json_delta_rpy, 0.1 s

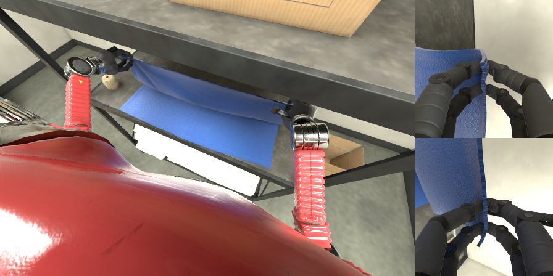R 540 -126 1072, 88 5 -48, 48 -2 88, 0, tips 17 -5 146, 18 8 147, -18 6 148, -18 -5 147. L 511 652 1073, 93 3 -36, 36 -3 93, 0, tips 19 7 147, 18 -6 147, -18 -8 148, -18 8 147. Head 25 63. Camera 71 26 1515, 41 19 -89, 42 -91 0

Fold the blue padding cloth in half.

{"right": {"position": {"x": -5.8, "y": 0.1, "z": -3.5}, "rotation": {"roll": 0.2, "pitch": 0.4, "yaw": 0.1}}, "left": {"position": {"x": -3.4, "y": 0.7, "z": -2.9}, "rotation": {"roll": -0.2, "pitch": 1.2, "yaw": 0.0}}}
